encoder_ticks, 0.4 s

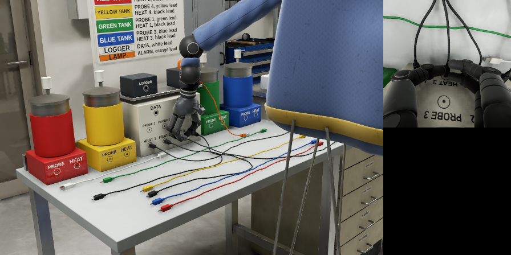R joints 87 44 -118 92 -54 -13 53, 822 -350 44, 20 -5 -98, 11 99 -2, 4, tips 0 -15 159, 15 11 160, -15 13 161. Torso joints 850. Base. Camera -270 896 575, 62 -73 -28, -77 -64 -3
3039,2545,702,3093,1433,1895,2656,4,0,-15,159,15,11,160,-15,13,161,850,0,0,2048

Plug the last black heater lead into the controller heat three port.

3038,2541,704,3081,1435,1899,2650,0,0,0,150,15,0,154,-15,0,154,850,0,0,2048
